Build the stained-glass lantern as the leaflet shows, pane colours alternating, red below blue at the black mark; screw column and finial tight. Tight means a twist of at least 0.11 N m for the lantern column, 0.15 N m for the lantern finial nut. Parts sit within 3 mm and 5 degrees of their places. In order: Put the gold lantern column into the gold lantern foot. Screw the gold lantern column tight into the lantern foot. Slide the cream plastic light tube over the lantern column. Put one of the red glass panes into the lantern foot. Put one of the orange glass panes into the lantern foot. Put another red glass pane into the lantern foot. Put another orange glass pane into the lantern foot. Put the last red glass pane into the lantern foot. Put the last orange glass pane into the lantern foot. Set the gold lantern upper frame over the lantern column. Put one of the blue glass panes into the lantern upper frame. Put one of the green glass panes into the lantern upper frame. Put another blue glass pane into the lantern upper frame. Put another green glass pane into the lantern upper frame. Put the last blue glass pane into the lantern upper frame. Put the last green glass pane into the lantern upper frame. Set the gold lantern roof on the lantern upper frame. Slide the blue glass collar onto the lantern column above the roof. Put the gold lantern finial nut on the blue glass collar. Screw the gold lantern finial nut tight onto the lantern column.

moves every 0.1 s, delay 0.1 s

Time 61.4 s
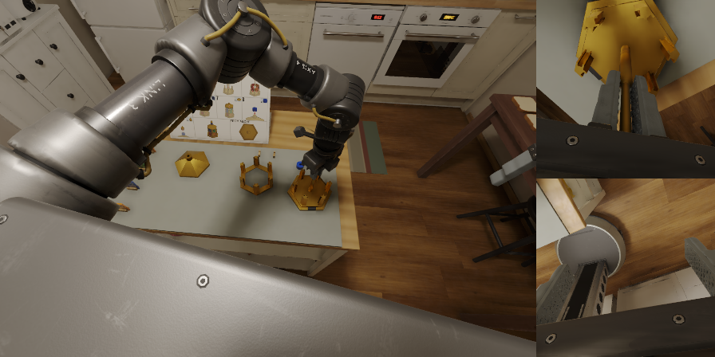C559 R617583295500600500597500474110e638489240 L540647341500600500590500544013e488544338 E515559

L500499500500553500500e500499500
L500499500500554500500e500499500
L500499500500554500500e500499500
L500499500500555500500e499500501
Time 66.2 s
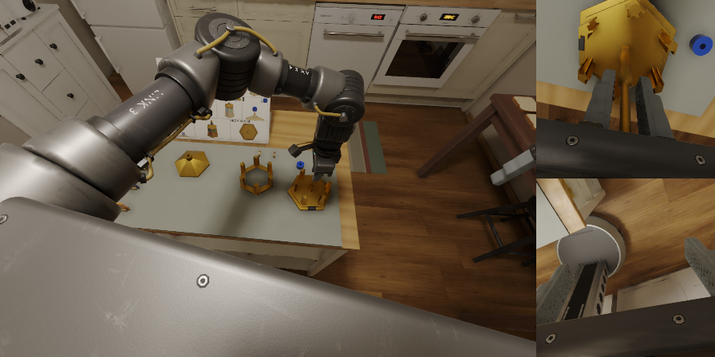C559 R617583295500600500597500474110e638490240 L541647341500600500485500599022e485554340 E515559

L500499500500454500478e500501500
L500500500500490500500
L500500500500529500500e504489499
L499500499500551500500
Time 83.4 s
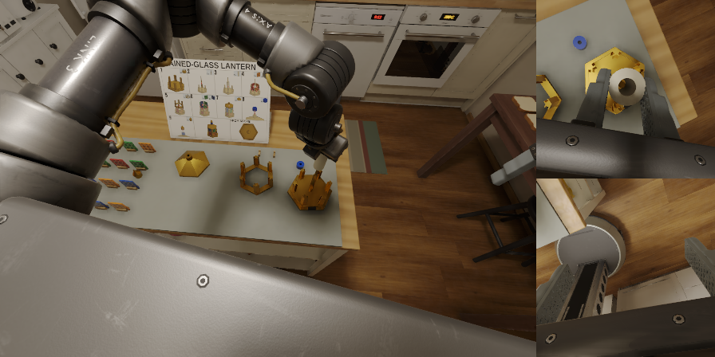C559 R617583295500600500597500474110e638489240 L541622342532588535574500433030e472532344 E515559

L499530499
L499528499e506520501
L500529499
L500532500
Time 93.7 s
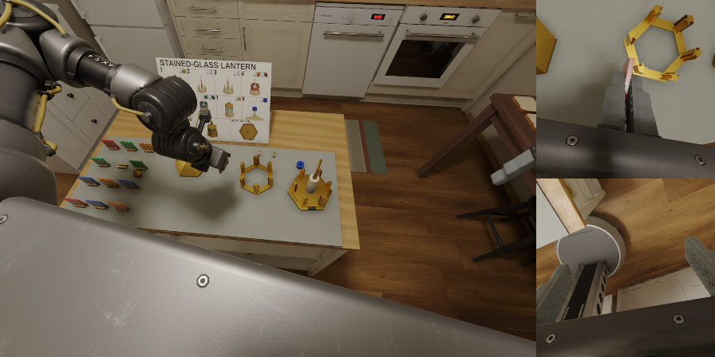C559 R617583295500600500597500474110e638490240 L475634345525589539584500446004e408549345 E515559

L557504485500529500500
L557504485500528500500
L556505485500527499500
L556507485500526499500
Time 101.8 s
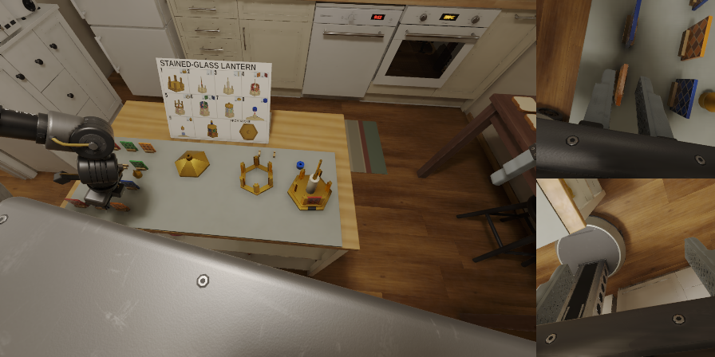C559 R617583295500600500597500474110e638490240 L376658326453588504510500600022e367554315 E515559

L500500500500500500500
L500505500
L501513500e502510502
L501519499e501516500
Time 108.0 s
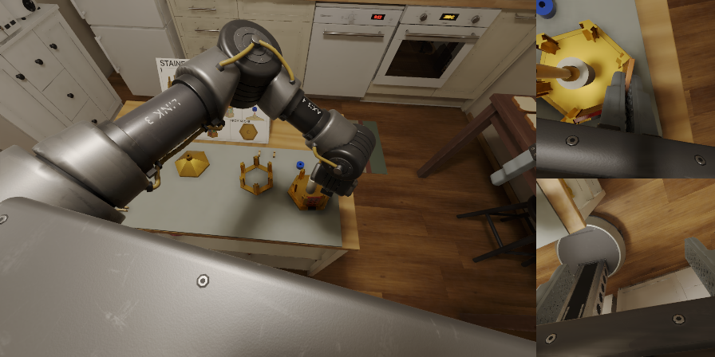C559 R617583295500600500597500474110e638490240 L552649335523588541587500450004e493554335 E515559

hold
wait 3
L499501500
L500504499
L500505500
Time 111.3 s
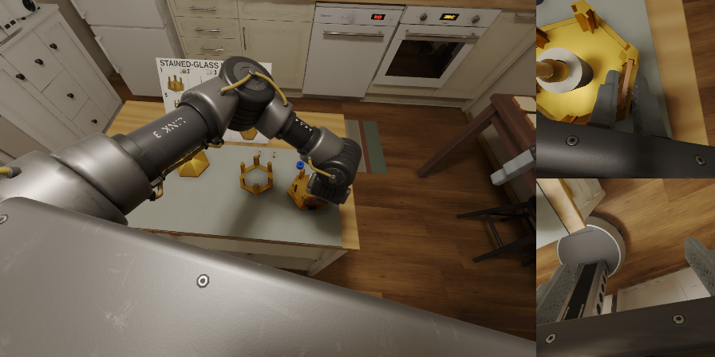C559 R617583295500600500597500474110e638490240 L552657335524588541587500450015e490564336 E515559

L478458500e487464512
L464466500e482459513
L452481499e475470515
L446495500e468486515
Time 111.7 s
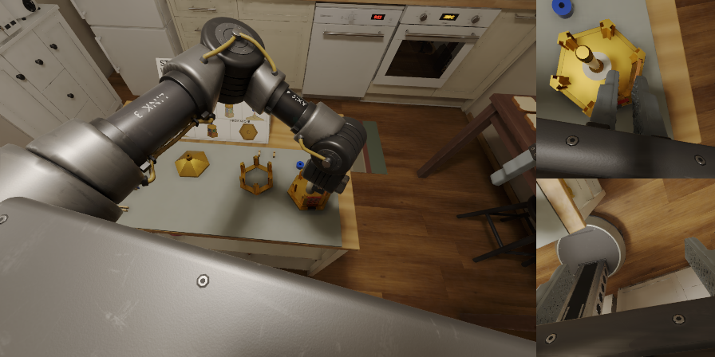C559 R617584295500600500597500474110e638490241 L541642335524588541587500450015e483549341 E515559

L446503500e466497515
L451505500
L465503499
L478502499
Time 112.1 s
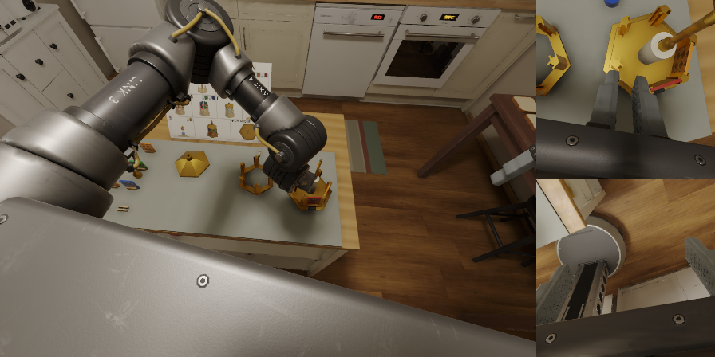C559 R617583295500600500597500474110e638490240 L520643335524588541587500450015e471549346 E515559

L490500499
hold
hold
hold
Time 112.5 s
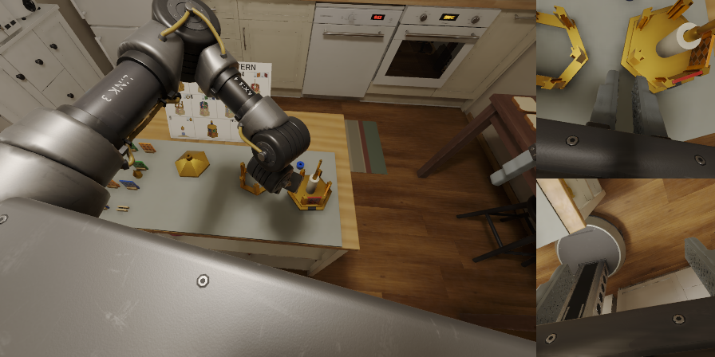C559 R617584295500600500597500474110e638490241 L517643335524588541587500450015e469549347 E515559

hold
R500502500e500503500 L500502500e500502500
R500509500e500509500 L500509500e500508500
R500516500e500517500 L500516500e500516500
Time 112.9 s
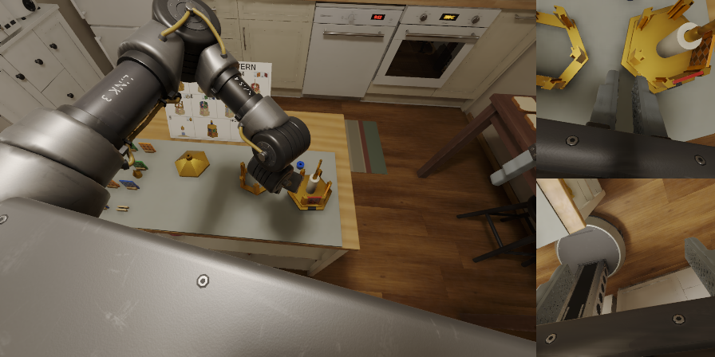C559 R617584295500600500597500474110e638490241 L517643335524588541587500450015e469549347 E515559

R500519500e500520499 L500519500e500519500
R500515500e500516499 L500516500e500515500
R500507500e500508500
Re500502500
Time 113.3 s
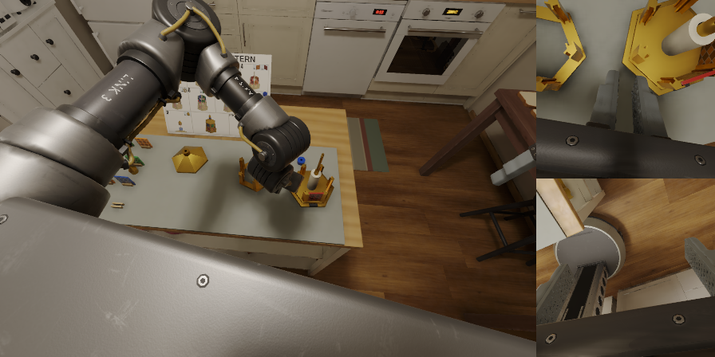C559 R617583295500600500597500474110e638490240 L517643335523588541587500450015e469549347 E515559

R499500499
hold
hold
hold
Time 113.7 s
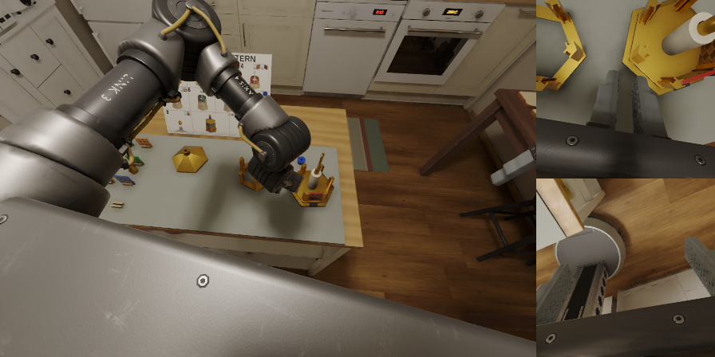C559 R617583295500600500597500474110e638490240 L517642335523588541587500450015e469548347 E515559

L491496502500498500507
L481492504500496500500e494485502
L465492507500492500500e488476502
L452494509500489500500e479481504
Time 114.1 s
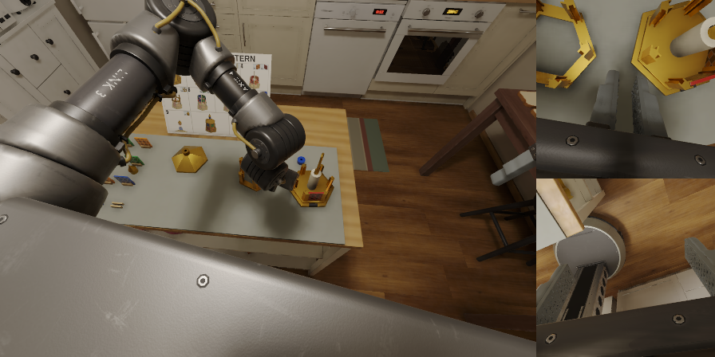C559 R617583295500600500597500474110e638490240 L510640336521588542589500455022e466543348 E515559

L444496509500486500500e473489505
L441497509500484500500e471493505
L439499508500482500500e471495504
L439499507500481500500
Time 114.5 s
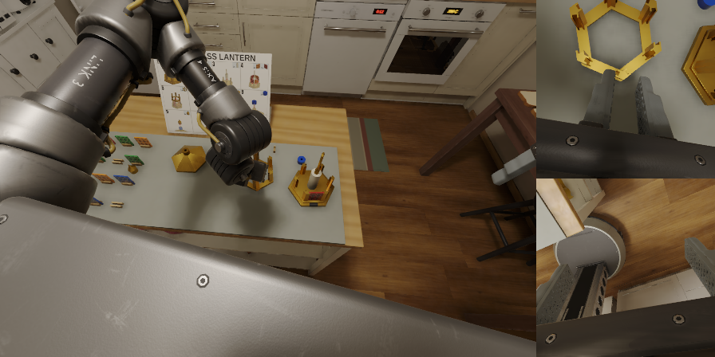C559 R617583295500600500597500474110e638490240 L486638340512588546597499476022e454539350 E515559

L439501505500481501500
L440500505500480501500
L439501504500479501500
L438501503500478500500e458496498
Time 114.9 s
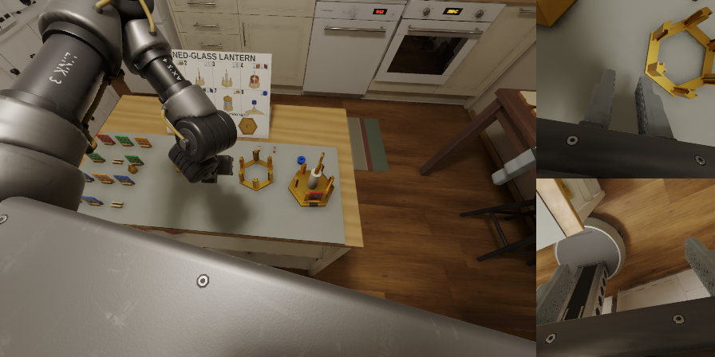C559 R617583295500600500597500474110e638490240 L460638342498588547600500505022e439539350 E515559

L438502502500478500500
L439502500500478501500
L438502499499477501500
L439502499500477500500
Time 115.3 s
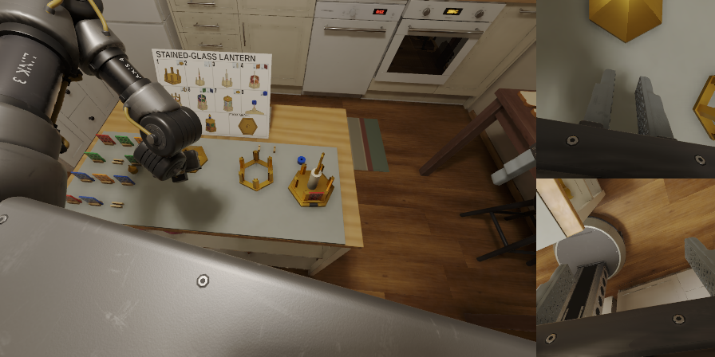C559 R617583295500600500597500474110e638490240 L435639343483588544593500536022e416538347 E515559

L439503498500477500500
L438503496500477501500
L438503495500477500500
L440503495500478500500
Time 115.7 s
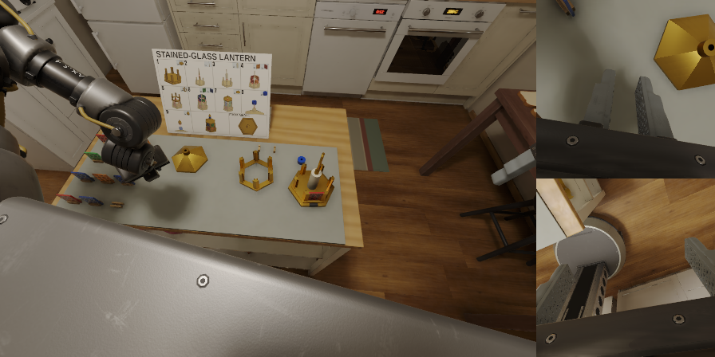C559 R617583295500600500597500474110e638490240 L410641341470588536577500564022e389538334 E515559

L440504494500478500500e439512450
L441504493500479500500e443520445
L440505492500479500500e449523443
L440505491500480501500e460521445
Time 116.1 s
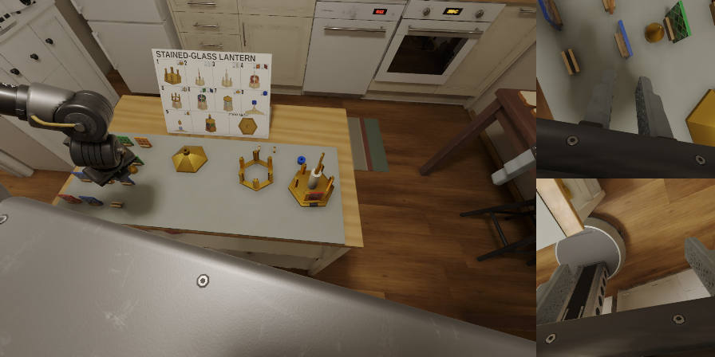C559 R617583295500600500597500474110e638490240 L385643339461589525553500585022e364546312 E515559

L441506491500481501500e468520448
L442506490500481501500e475517452
L442506489501482501500
L443507488501484501500
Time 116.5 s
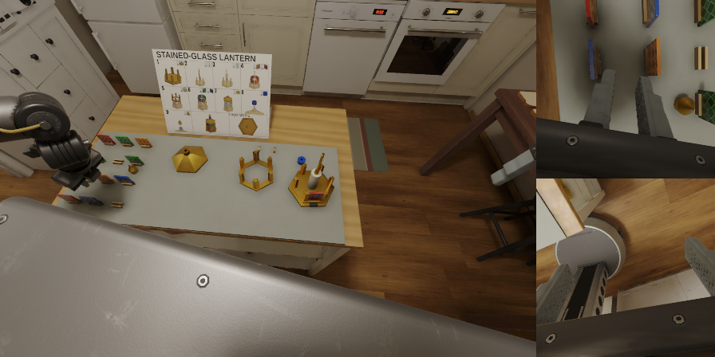C559 R617583295500600500597500474110e638490240 L360645335455588513528500596022e353552292 E515559

L447509488501486500500
L453510489500488500500
L467509493500492500500
L481508496500496501500
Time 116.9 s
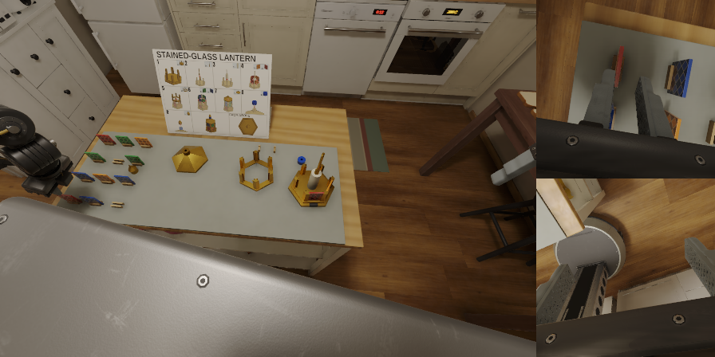C559 R617583295500600500597500474110e638490240 L340650330454589505511500599022e350554282 E515559

L493505498
hold
L501500500501500500500
hold
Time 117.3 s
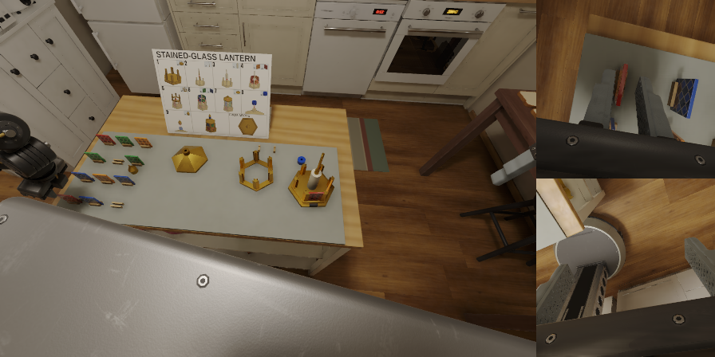C559 R617583295500600500597500474110e638490240 L339651330453588505510500600022e350554282 E515559

hold
L500508500
L501517500
L501521500
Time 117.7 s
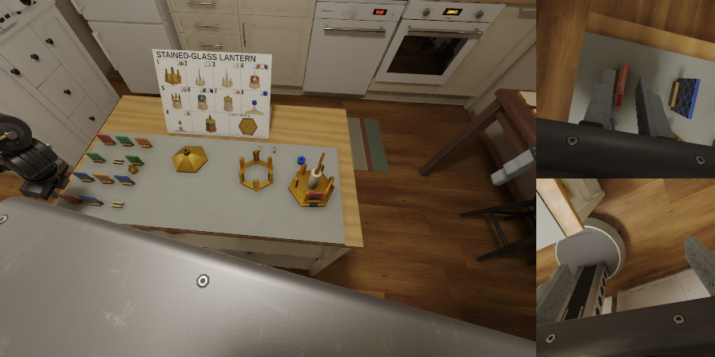C559 R617583295500600500597500474110e638490240 L339654330453588505510500600022e350554284 E515559

L501519500
L500514500
L500508499
hold
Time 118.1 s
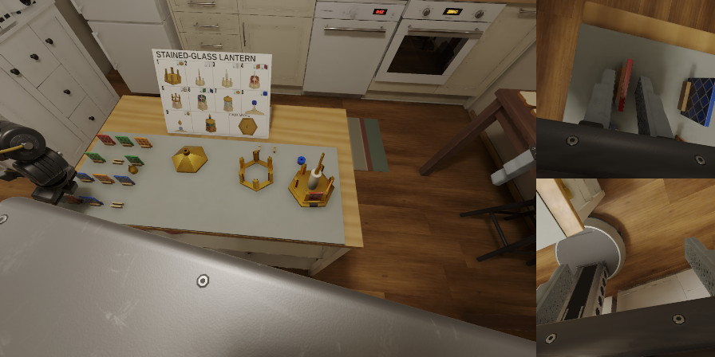C559 R617583295500600500597500474110e638490240 L339660330453588505510500600022e352555288 E515559

hold
L500500500500500500478
hold
hold
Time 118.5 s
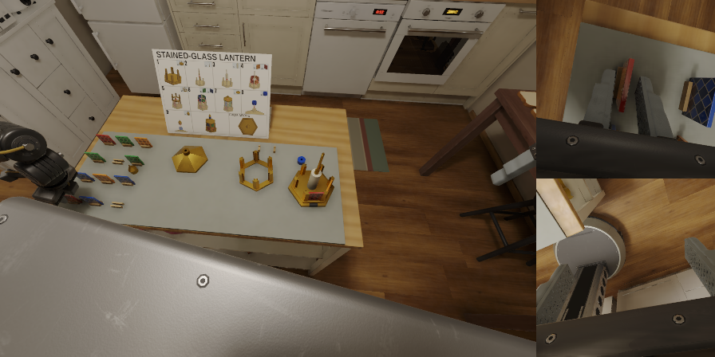C559 R617583295500600500597500474110e638490240 L339660330453588505510500600012e352555288 E515559

hold
hold
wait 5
L501500500
hold
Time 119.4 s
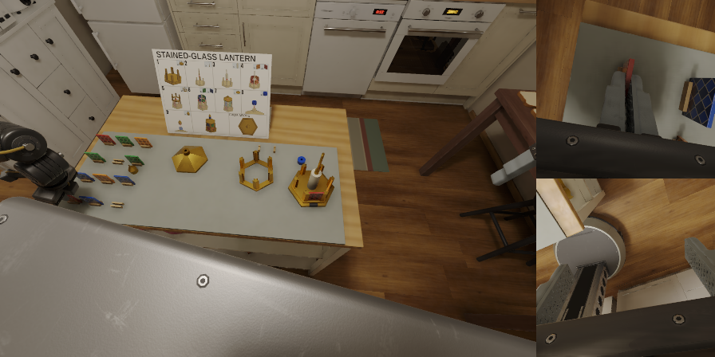C559 R617583295500600500597500474110e638490240 L339660330453588505510500600004e352555288 E515559

hold
hold
L500490500
L501481501
L507478507500504500500
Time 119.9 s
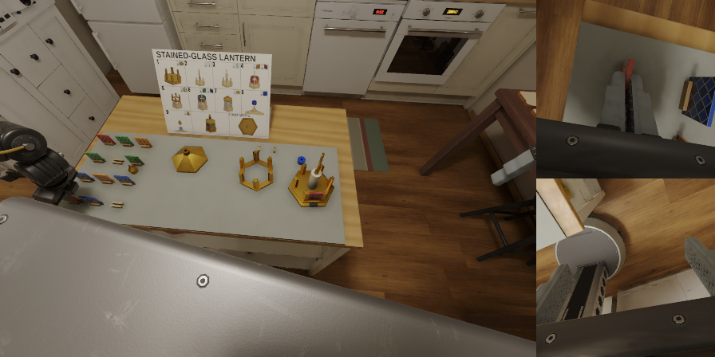C559 R617583295500600500597500474110e638490240 L339658329453588505510500600004e351554285 E515559

L516480514500509500500
L528482524500514500500
L538483533500518500500
L544485536499521500500
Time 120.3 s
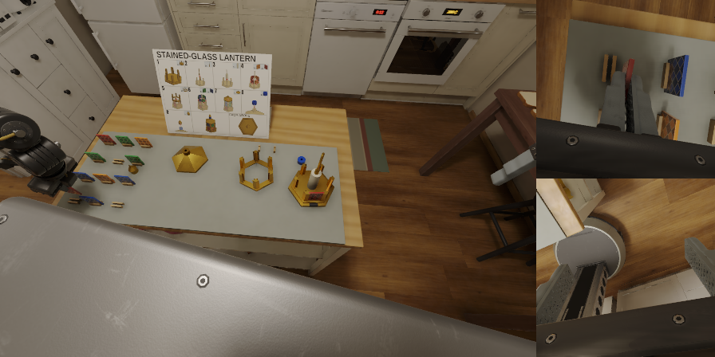C559 R617583295500600500597500474110e638490241 L348650337455588512525499597004e352553288 E515559

L547487535500524500500
L549488533500526500500
L550489531500527500500
L552490531500528500500
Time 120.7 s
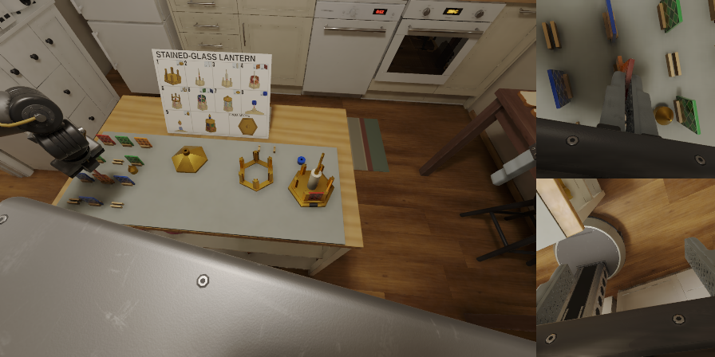C559 R617583295500600500597500474110e638490240 L367644351461588526556500583004e356552298 E515559

L553491529500529500500
L554491528500531500500
L555492526500531499500
L556492523500532499500
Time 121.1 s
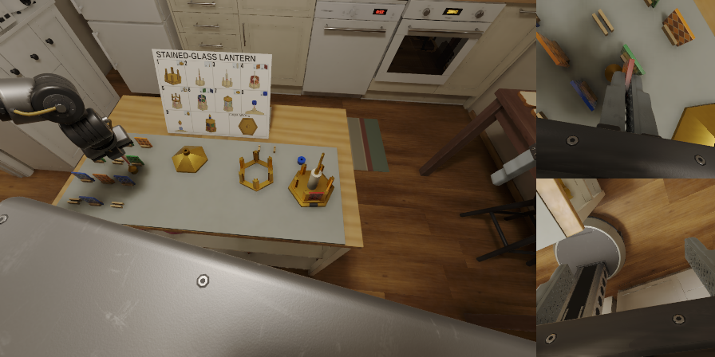C559 R617583295500600500597500474110e638490240 L389641363475588540585501552004e361551307 E515559

L558492521501533499500
L558492519501534499500e511496516
Re500500500 L559493518500534499500
L559492516500534500500e515496520
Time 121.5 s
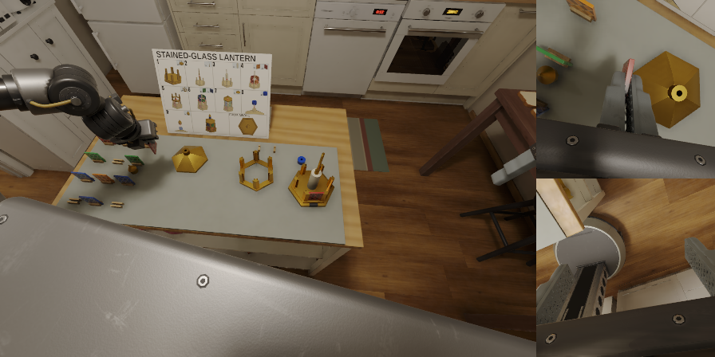C559 R617582295500600500597500474110e638489240 L416636372499588547600500501004e366548315 E515559

L561493513500535500500
L560496509500536499500
L560494509500536499500
L560495506500535499500
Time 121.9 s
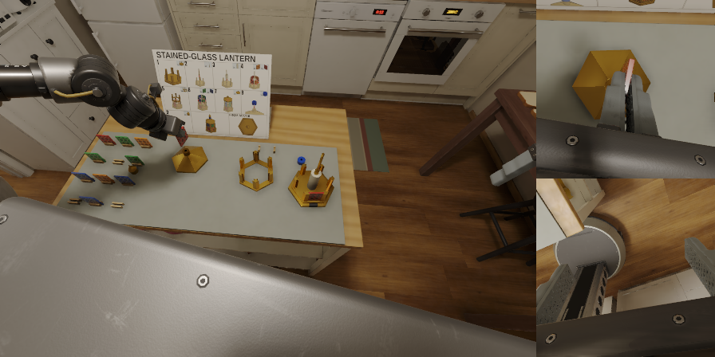C559 R617584295500600500597500474110e638490240 L438635376519588543591500458004e374550323 E515559

L560495504500535499500e528496525
L561495502500535500500
L560495500500535500500
L559496497500535500500
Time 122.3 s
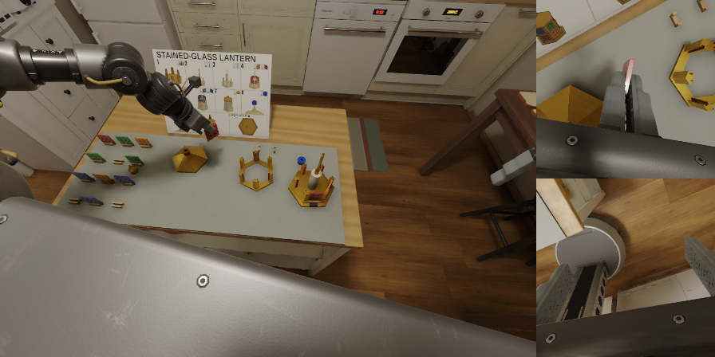C559 R617583295500600500597500474110e638490240 L464633378538588528559500419004e388548335 E515559

L559497495500535499500
L559497493500534500500e549493526
R500500500 L558497491500533500500
L557497489500532500500
